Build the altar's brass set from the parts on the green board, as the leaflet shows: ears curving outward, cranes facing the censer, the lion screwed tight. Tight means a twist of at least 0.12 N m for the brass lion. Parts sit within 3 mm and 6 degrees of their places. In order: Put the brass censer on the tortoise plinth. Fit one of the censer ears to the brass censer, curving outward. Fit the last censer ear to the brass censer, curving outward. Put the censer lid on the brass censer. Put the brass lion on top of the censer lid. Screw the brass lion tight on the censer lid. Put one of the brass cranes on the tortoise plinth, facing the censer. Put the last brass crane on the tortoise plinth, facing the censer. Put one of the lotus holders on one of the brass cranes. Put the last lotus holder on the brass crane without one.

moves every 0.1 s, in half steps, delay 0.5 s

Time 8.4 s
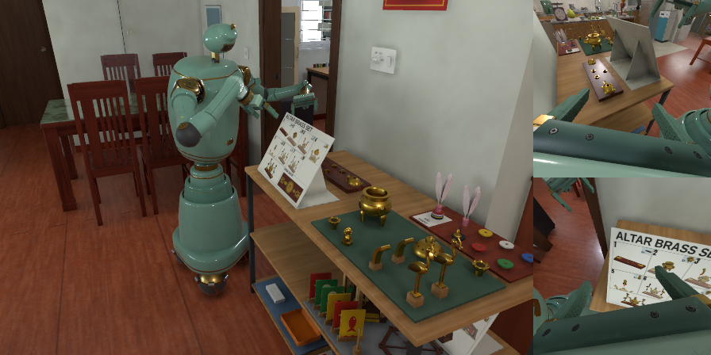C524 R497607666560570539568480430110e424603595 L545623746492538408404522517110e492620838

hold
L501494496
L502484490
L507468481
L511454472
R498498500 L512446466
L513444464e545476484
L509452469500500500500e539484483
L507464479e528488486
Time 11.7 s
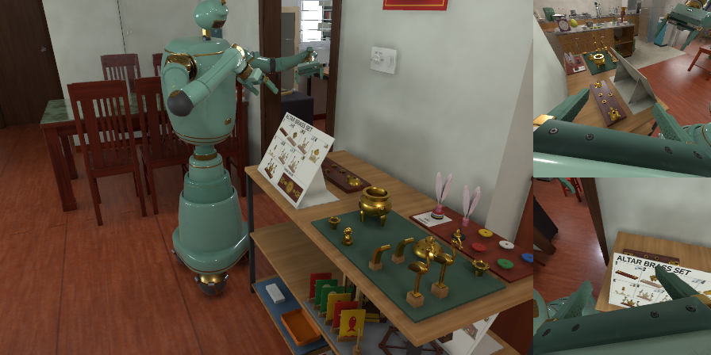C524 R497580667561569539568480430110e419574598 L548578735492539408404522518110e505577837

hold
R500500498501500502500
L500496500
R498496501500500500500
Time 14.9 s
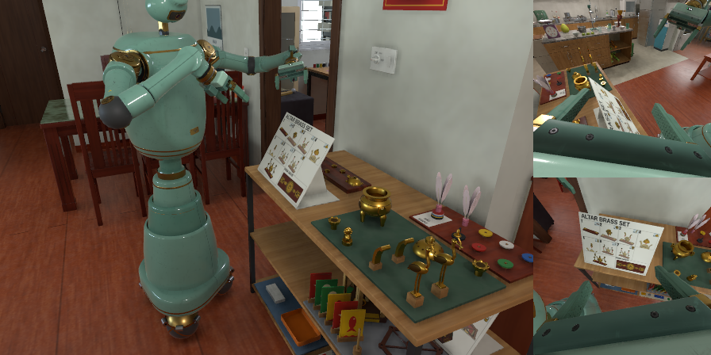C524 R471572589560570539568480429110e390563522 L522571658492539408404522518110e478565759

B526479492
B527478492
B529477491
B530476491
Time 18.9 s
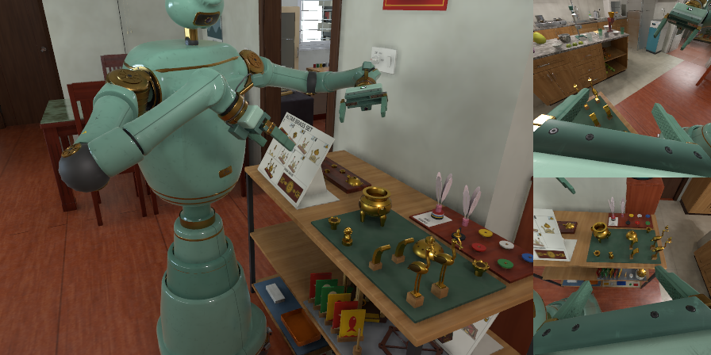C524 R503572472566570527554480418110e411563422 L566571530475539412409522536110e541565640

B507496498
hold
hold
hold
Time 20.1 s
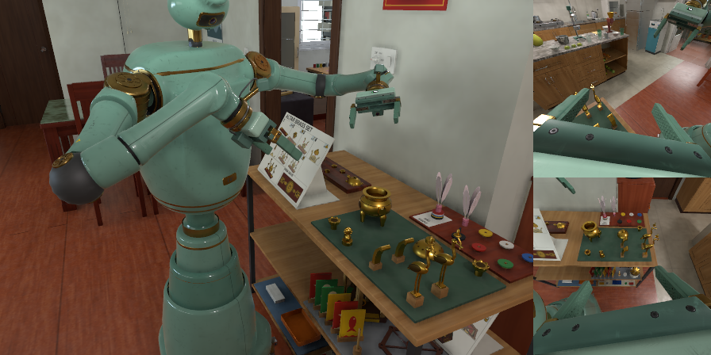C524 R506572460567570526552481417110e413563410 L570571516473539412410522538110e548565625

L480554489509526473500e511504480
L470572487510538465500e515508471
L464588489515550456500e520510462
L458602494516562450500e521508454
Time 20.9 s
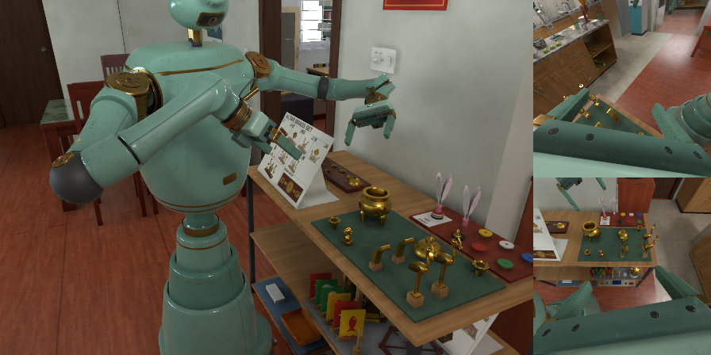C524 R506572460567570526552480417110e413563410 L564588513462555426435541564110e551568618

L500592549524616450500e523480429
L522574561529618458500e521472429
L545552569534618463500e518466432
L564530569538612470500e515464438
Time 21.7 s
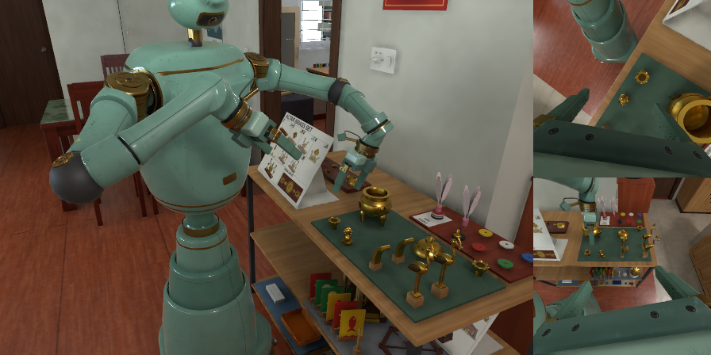C524 R506572460567570526552480417110e413563410 L560629528474595515585516550110e561562590

L559462527537548492500e501472469
L543468519528532494500e501482478
L524480510517518496500e500490490
Le499496494
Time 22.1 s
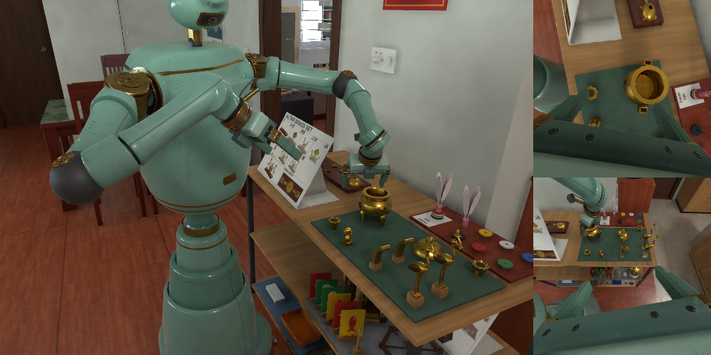C524 R506572460567570526552481417110e413563410 L575629539507587549599498489110e562556581

L500498500
hold
hold
L500514500
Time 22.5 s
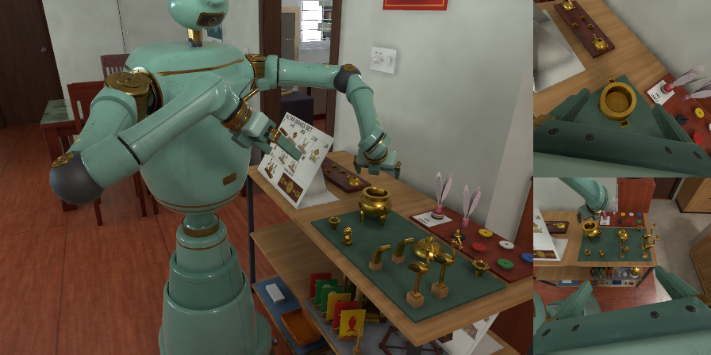C524 R506572460567570526552481417110e413563410 L588622545531571563590500456110e563550575

L500528502
L498538501
L498540500
L498534500
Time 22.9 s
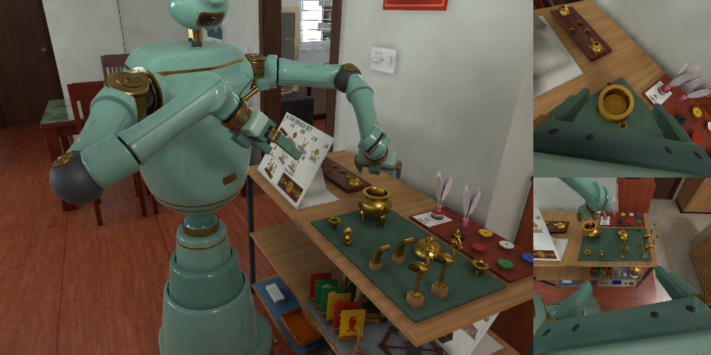C524 R506572460567570526552481417110e413563410 L588621545531571563590500456110e563549574

L500526502
L500516502500502500500
L498510500
L500504500500500500500
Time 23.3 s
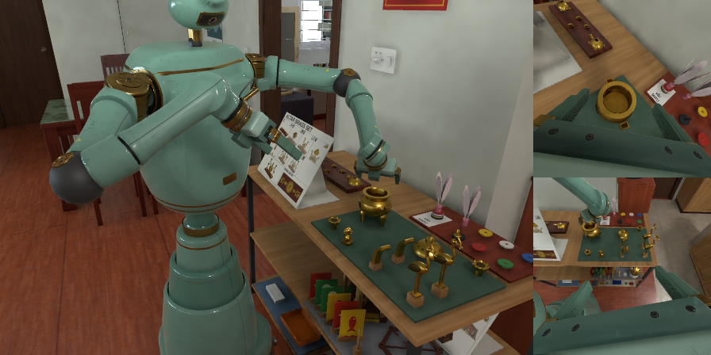C524 R506572460567570526552481417110e413563410 L588628545531571563590500456110e562553573

hold
hold
hold
hold
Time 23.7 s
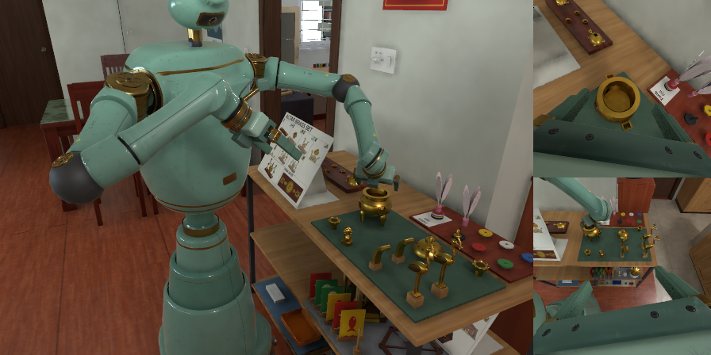C524 R506572460567570526552480417110e413563410 L588633545531571563590500456110e561558572

L501506506
L503516515
L506528524
L510534527
L508534527498502500500
L507532522
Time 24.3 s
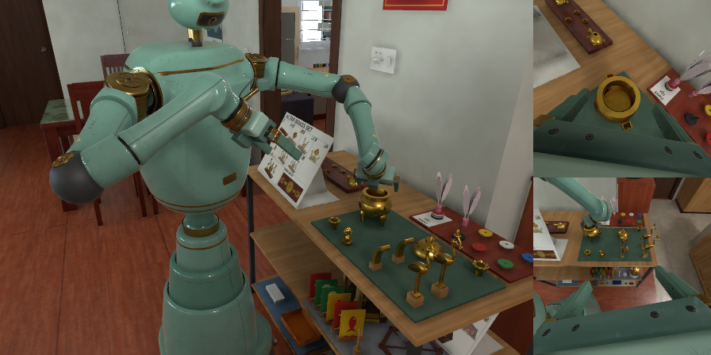C524 R506572460567570526552481417110e413563410 L588634545531571563590500456110e561558572

L507528520
L506524516500500500500
L505518512
L502512507
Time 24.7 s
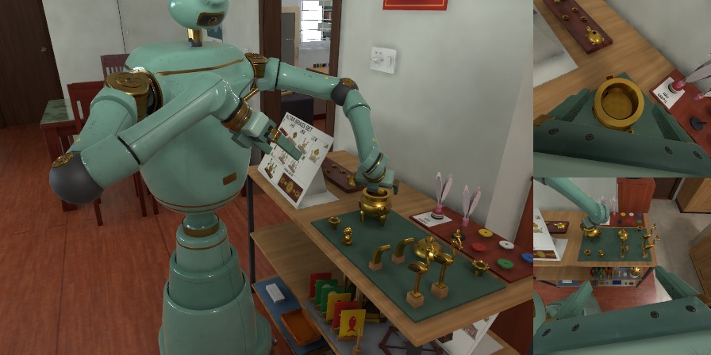C524 R506572460567570526552481417110e413563410 L590639549531571564590500456110e561561575

hold
hold
L500500500500500500460
L500500500500500500460
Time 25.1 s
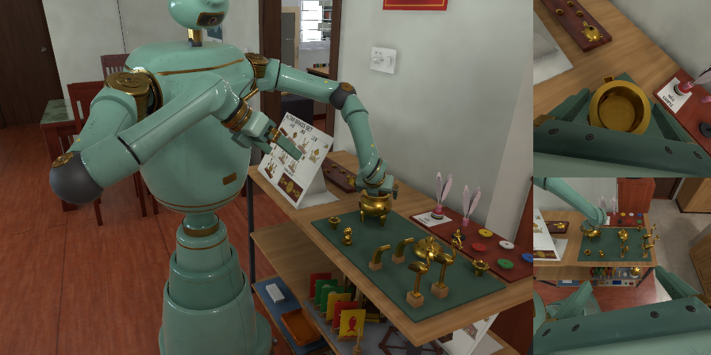C524 R506572460567570526552481417110e413563410 L591646554531571563590500455110e560566577

L500500500500500500460
L498502500500500500490
L498502500498500500490
L498502500498500500490
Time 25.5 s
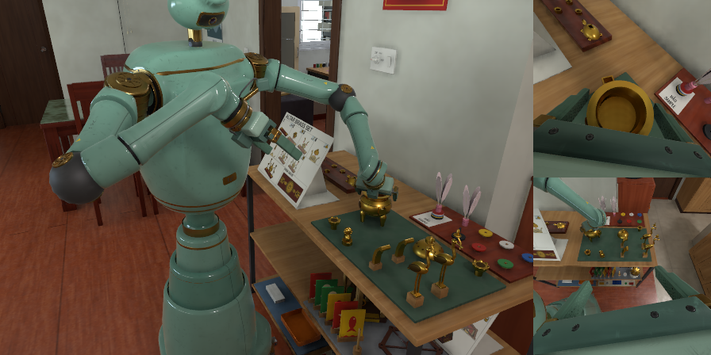C524 R506572460567570526552481417110e413563410 L592647554531571563589500455110e560566577

hold
hold
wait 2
L498496500
L498490500
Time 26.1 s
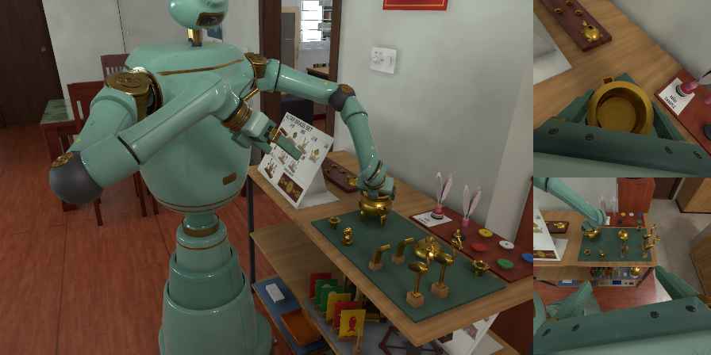C524 R506572460567570526552481417110e413563410 L592647554531571563590500455094e560566577

L500478500
L500462500
L499452498
L499448498
L499456498
L498468500
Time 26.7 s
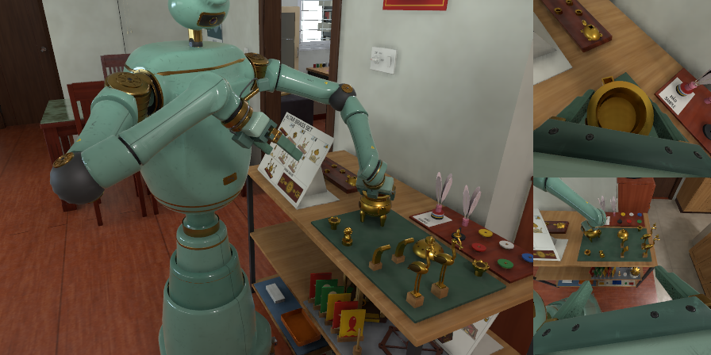C524 R506572460567570526552481417110e413563410 L592647554531571563589500455094e560566578

L498480500
hold
hold
hold
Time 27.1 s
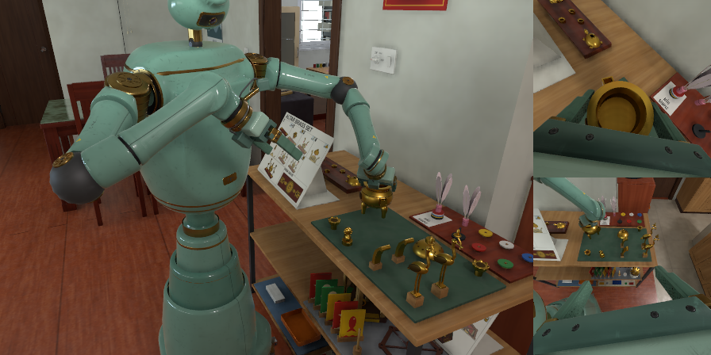C524 R506572460567570526552481417110e413563410 L592637554531571563590500455094e562559581

L499494512
L497494530500498500500
L498494553500496500500
L497494573500496500500
L496492592500494500500
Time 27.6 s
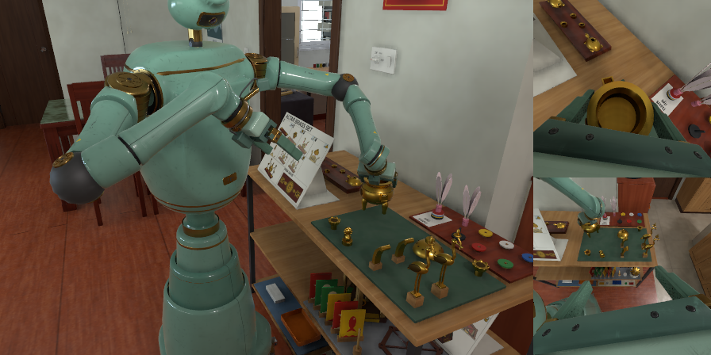C524 R506572460567570526552481417110e413563410 L592635554531571563590500455094e562558581

L493490605502490500500
L491488613502486500500
L489488613500482500500
L490486611500480500500
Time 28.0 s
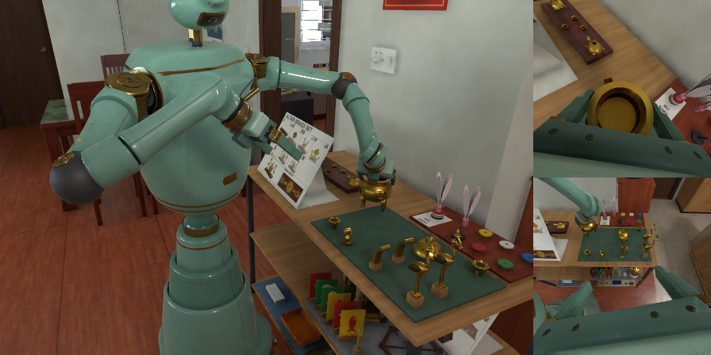C524 R506572460567570526552481417110e413563410 L592635561530571563590500457094e562557587

L488482610502478500500
L488482610500476500500
L488482610500476498500
L486484610502478499500
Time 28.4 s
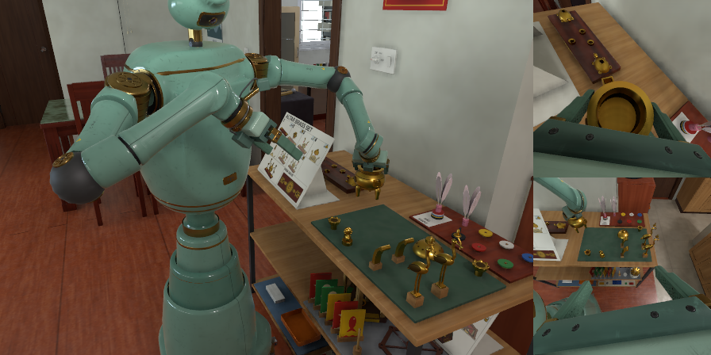C524 R506572460567570526552481417110e413563410 L591634583526571565593500463094e559555605

L482486607500480500500
L475490605500484500500
L467496601502490499500
L458506597502498500500
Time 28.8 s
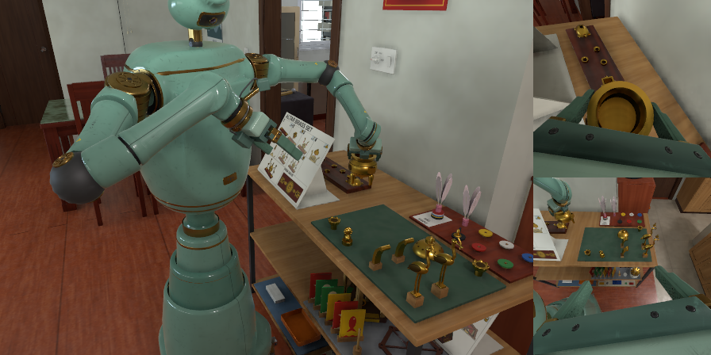C524 R506572460567570526552481417110e413563410 L590631611513572569598500481094e549551627

L451512591500504500500
L450514578500508500500
L456512563502508500500e454492530
L469508544e468496521
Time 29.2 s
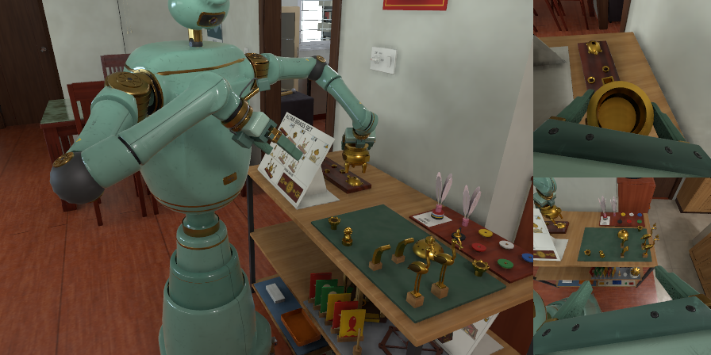C524 R506572460567570526552481417110e413563410 L586630634504571570600500494094e539549639

L482502524500502500500e480496514
L489498512500502500500e490496508
L492496506e495498505
Le497500503
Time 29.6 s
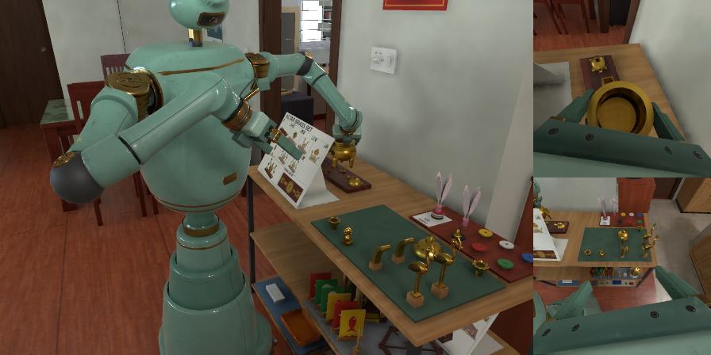C524 R506572460567570526552481417110e413563410 L578634652506571570600499492094e530547647

hold
hold
hold
hold
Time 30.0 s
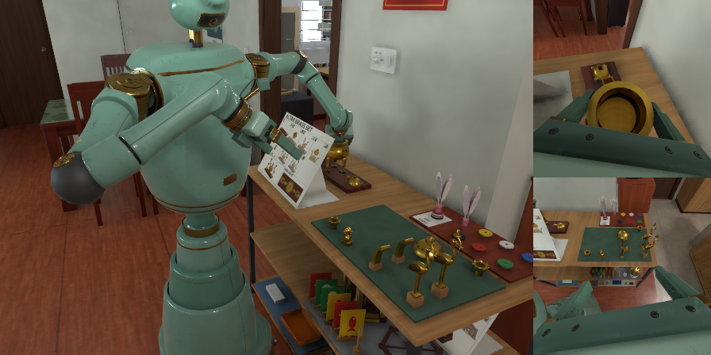C524 R506572460567570526552481417110e413563410 L573636659508571570599500489094e525546650

hold
hold
hold
L497492497
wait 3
L500496500
L500498502
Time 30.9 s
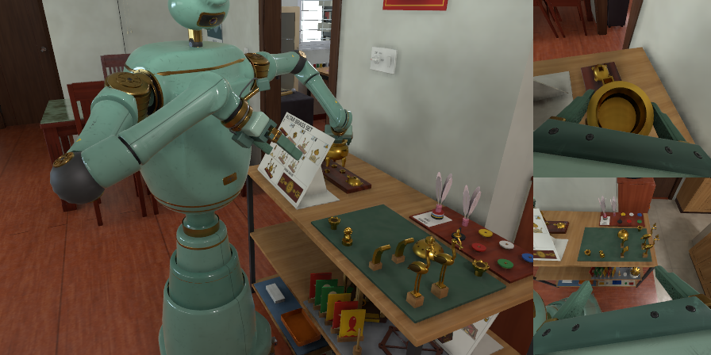C524 R506572460567570526552480417110e413563410 L573636659508571570599500489094e525546650

L499500506
L499500506
L499502506
L499502506
L499500506502500500500
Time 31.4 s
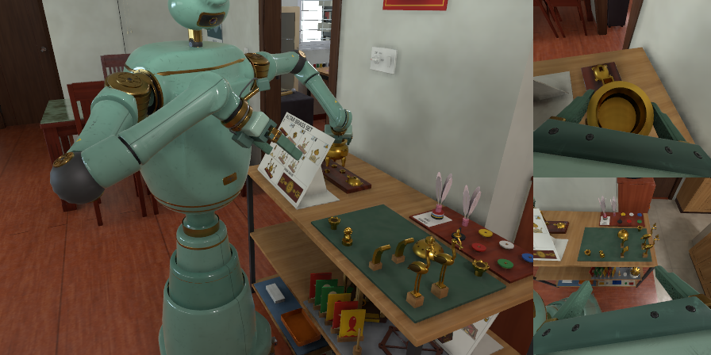C524 R506572460567570526552480417110e413563410 L573636659508571570599500489094e525546650

L499500506
L499502504
L500504500
L499504498
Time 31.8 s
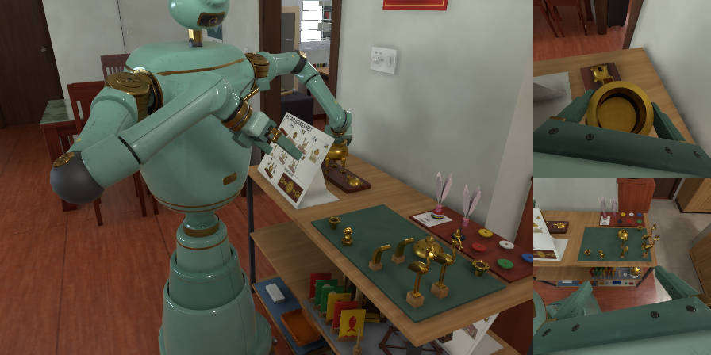C524 R506572460567570526552480417110e413563410 L573637661508571570599500489094e526546650

L499504498
L498504500
L498506500
L499506498
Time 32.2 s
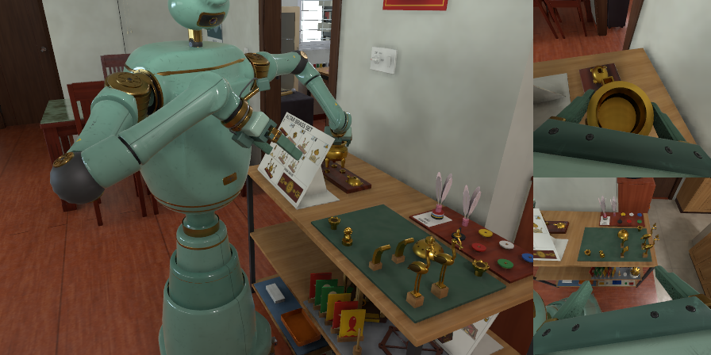C524 R506572460567570526552480417110e413563410 L573639663508570571599500489094e526546649

L499504498
L499504498
L499504498
L499504498
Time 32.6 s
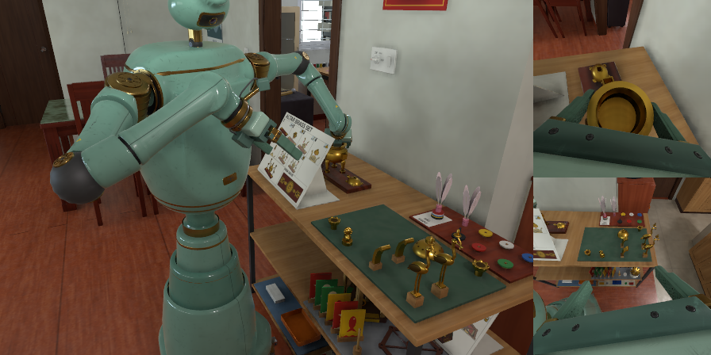C524 R506572460567570526552480417110e413563410 L573641663508570571599500489094e528547648

L499504498
L499502498
hold
hold
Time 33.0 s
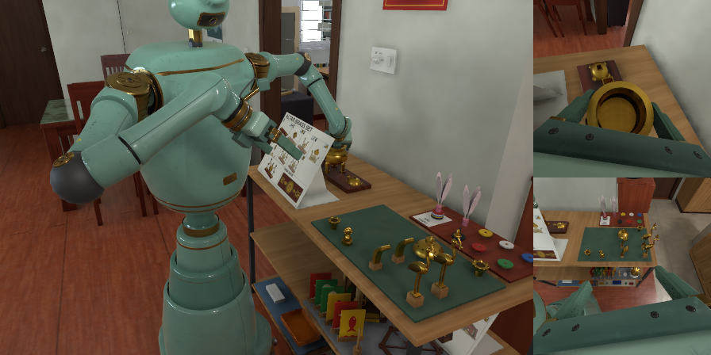C524 R506572460567570526552480417110e413563410 L573643663508570571599500489094e530548647

L498496500500500500500
hold
hold
hold
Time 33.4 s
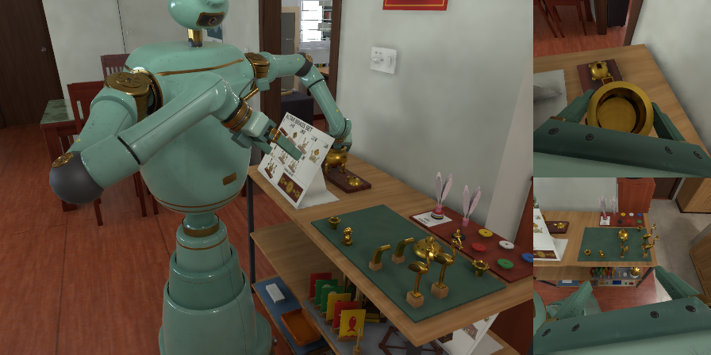C524 R506572460567570526552481417110e413563410 L573644662508570571599500489094e531548646

hold
hold
L498500500500500500516
hold
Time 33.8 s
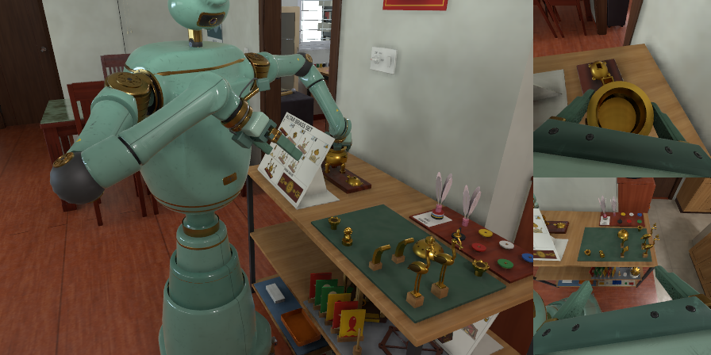C524 R506572460567570526552481417110e413563410 L573644662508570571599500489094e531548646

hold
hold
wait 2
L499492496
L498484491
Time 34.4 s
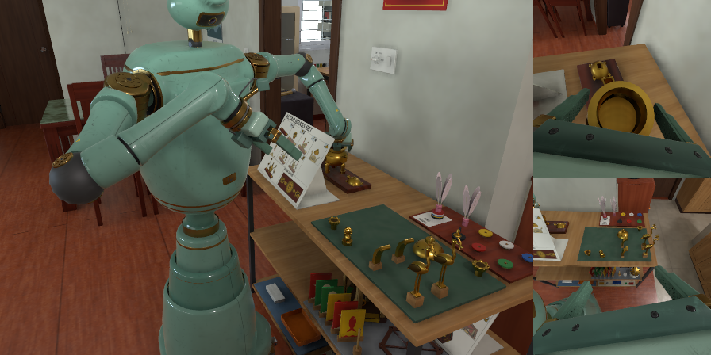C524 R506572460567570526552480417110e413563410 L573644662508570571599501489110e531548646

L497474485
L499466477
L504458466500504500500
L513452454500512500460
L526450443502520500460
L539452431502530500460
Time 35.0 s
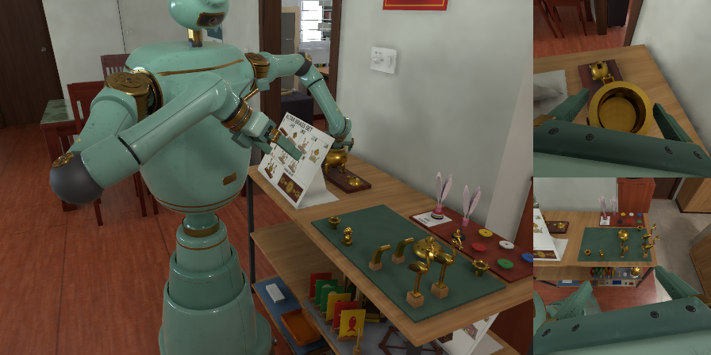C524 R506572460567570526552481417110e413563410 L573643662508570571599501489110e530548647

L554452420502540499500
L565452411504546499500
L570452406504550499500
L571454404502552499500
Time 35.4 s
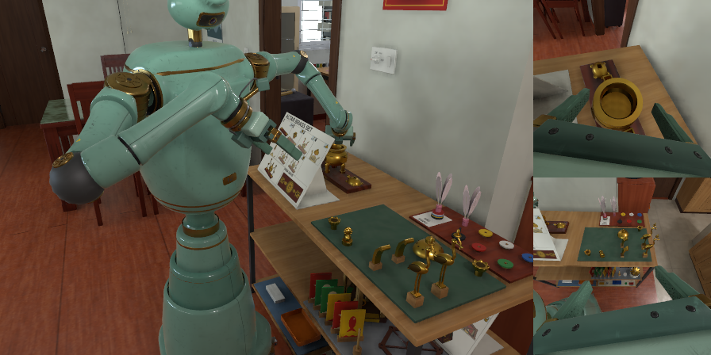C524 R506572460567570526552480417110e413563410 L575633653512570570598500483080e526546649

L563460400503552497500
L554468396503552497500
L541482391501552496500
L530496384500554498500
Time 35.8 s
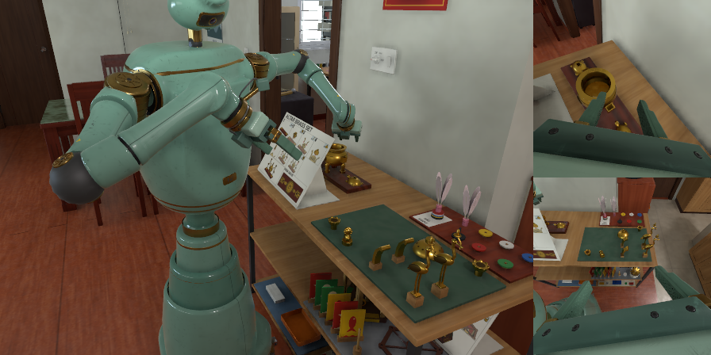C524 R506572460567570526552480417110e413563410 L587622635533569565589501454056e530546647

L517508379500554498500
L507518376500554498500
L502522373499554498500e538508462
L500522370499554498500e537510458
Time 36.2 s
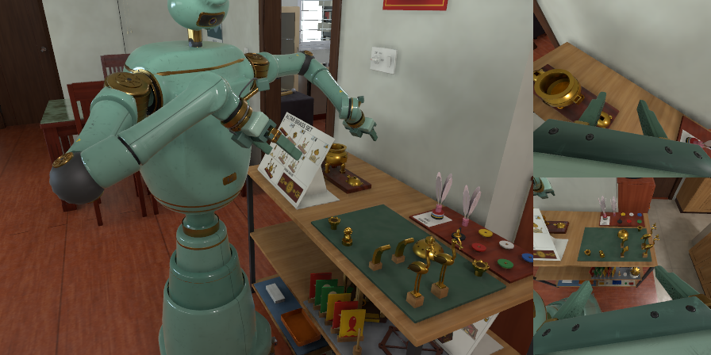C524 R506572460567570526552480417110e413563410 L599614612557567548564500423056e535547642

L500520370499554498500e535512457
L498526374500554500500e534514455
L498522372500554500500
L494524371498554500500
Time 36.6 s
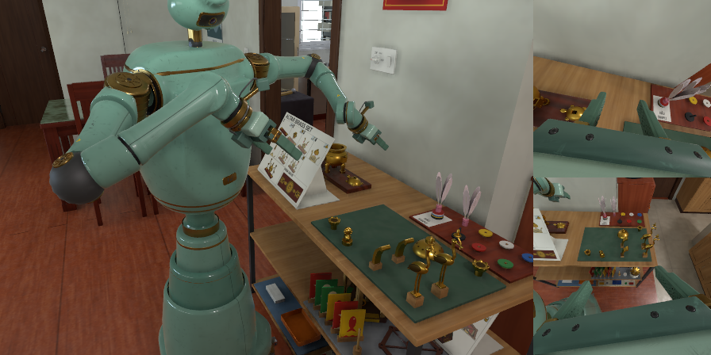C524 R506572460567570526552480417110e413563410 L602617586572566523529501404056e543550635

L487526373498554500500
L482530378499554498500
L470534386497552497500e523516446
L458540391497550497500
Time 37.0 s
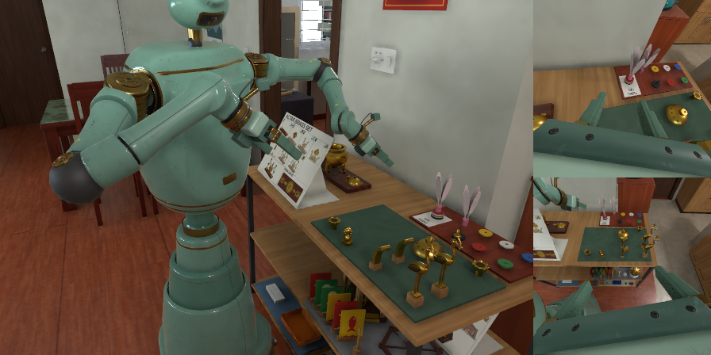C524 R506572460567570526552480417110e413563410 L602621558576565493490501400056e551552624

L446546399497548497500
L437554403497548497500
L432556405496546499500
L431554409496544499500
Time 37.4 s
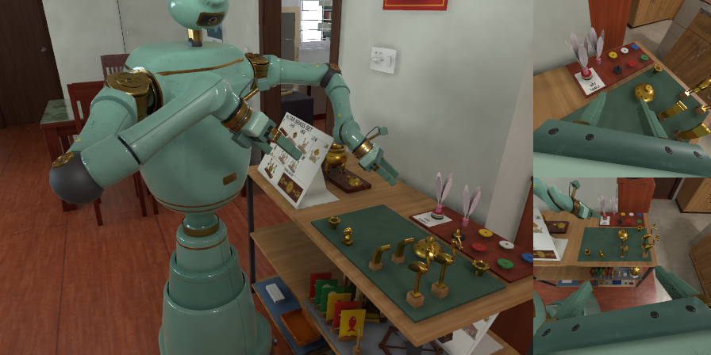C524 R506572460567570526552480417110e413563410 L598627531568563464452500412056e556556613

L437548419496540499500
L448542434496534499500
L464528454498524500500
L477518474498514500500
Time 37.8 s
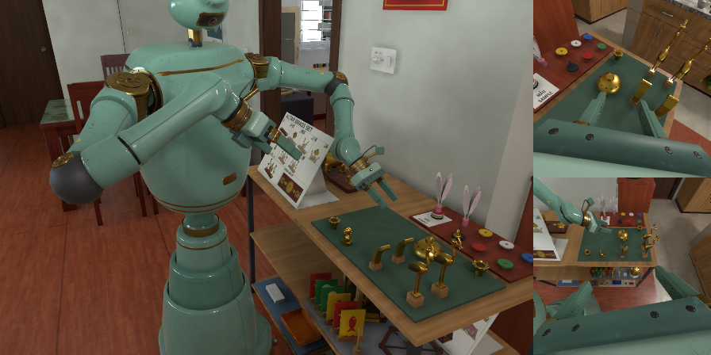C524 R506572460567570526552480417110e413563410 L586637509553561440425500434056e559564600

L487510487498508500500
L491506494
L497502497500502502500
hold
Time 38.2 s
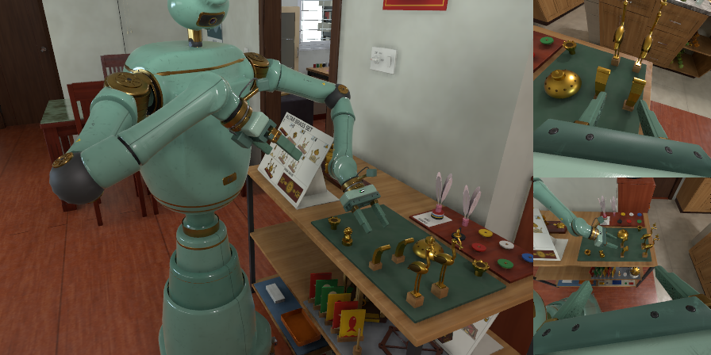C524 R506572460567570526552481417110e413563410 L575646494537558428411500455056e558570592

hold
hold
hold
hold
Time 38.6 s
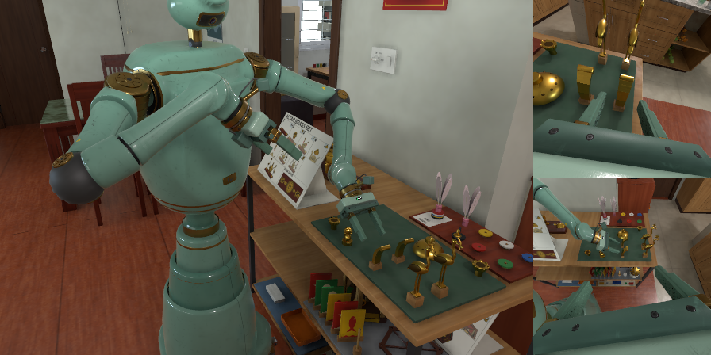C524 R506572460567570526552480417110e413563410 L571648490531558424408500462056e558572589

hold
L500500502
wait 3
L504506493
L508514485
L510524478
L512530474502500499500
L512530474
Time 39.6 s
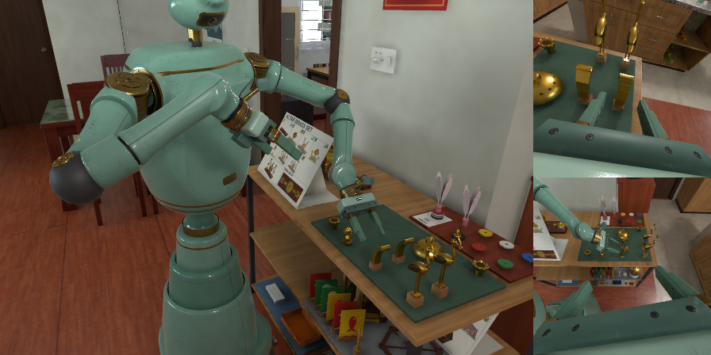C524 R506572460567570526552481417110e413563410 L571649490531558424408499462056e558572589

L510526478
L507524481
L506520483
L505516489
